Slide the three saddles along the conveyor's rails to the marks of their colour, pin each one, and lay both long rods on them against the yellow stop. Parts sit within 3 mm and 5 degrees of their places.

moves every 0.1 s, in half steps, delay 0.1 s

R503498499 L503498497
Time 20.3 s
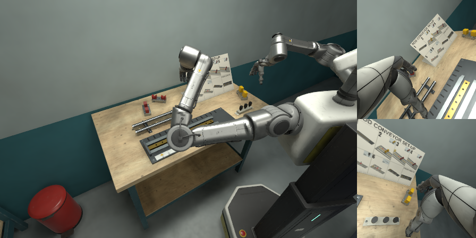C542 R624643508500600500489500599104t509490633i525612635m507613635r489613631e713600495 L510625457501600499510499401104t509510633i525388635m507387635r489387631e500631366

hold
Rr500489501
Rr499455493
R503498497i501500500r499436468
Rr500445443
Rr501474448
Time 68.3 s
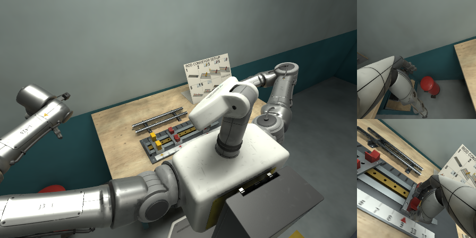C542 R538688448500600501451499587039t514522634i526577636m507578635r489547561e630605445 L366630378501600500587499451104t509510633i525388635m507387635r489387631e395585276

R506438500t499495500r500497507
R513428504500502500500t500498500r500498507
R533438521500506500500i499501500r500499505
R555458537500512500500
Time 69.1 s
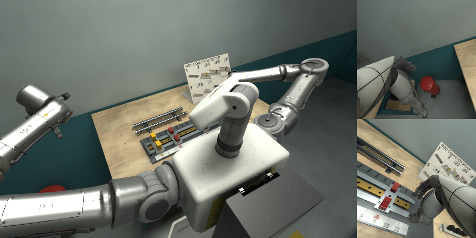C542 R558673461500600500463500593049t513518634i525583636m507584635r489543571e650593426 L366630378501600500587500451104t509510633i525388635m507387635r489387631e395585276

R590500560500518500500e542494448
R590498559500518500500
R591498557502518501500
R590500552502518501500
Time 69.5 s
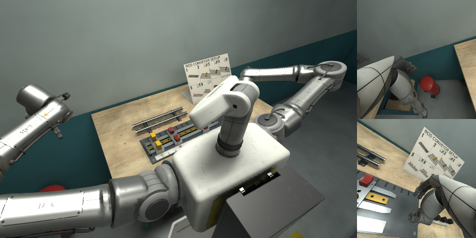C542 R575673473500600500474500597049t513518634i525583636m507584635r489543571e657592417 L366630378501600500587499451104t509510633i525388635m507387635r489387631e395585276

R590500554500520500500
R590500559501520498500
R590500560501518498500
R585502555502518501500
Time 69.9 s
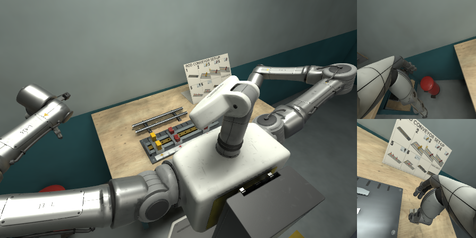C542 R596673487500600500489500599049t513518634i525583636m507584635r489543571e662591409 L366630378501600500587500451104t509510633i525388635m507387635r489387631e395585276

R575518547502516501500
R557536539503512499500
R532544523
R512540508
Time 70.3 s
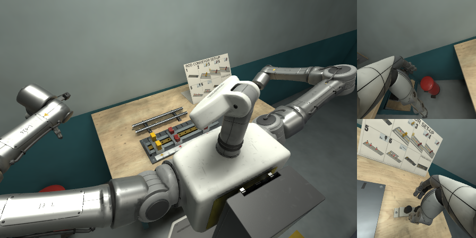C542 R608678495500600500497500600049t513518634i525583636m507584635r489543571e662592409 L366630378501600500587500451104t509510633i525388635m507387635r489387631e395585276

R503524499
hold
hold
hold
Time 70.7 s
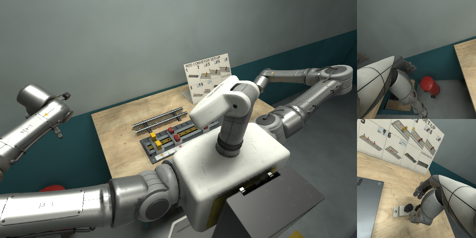C542 R609683495500600501497499600049t513518634i525583636m507584635r489543571e661594411 L366630378501600500587500451104t509510633i525388635m507387635r489387631e395585276

R501514498t500501500i500498500m500498500
R501532496t501505500i500494500m500495500
R500538494
R499534496m500495500
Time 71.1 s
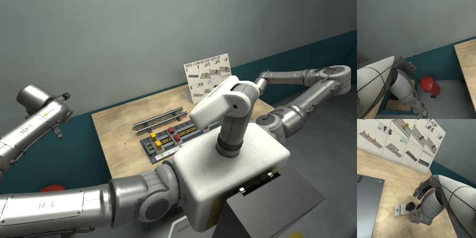C542 R609687495500600501497499600043t514521634i525580636m507581635r489543571e661594412 L366630378501600500587500451104t509510633i525388635m507387635r489387631e395584276

R499520496i500498500m500499500
Rt500508499i500495499m500496499r500501499
Rt500501500i500499500m500499500r500500501
Rt500503500i500498500m500497500r500501500
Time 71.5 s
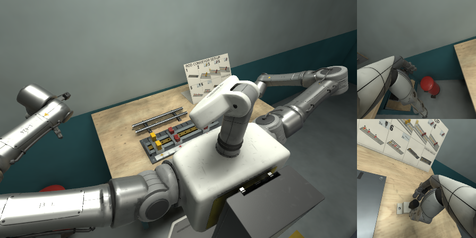C542 R609691495500600501497499600032t515527633i525575635m507576635r489544570e660596414 L366630378501600500587500451104t509510633i525388635m507387635r489387631e395585276

Rt500498500m500500501r500500501
Rt500503500i500495500m500496500
R503500499t501506501i500492500m500493500
Rt501509501i500490500m500490500
Rt502510501i500494500m500495500
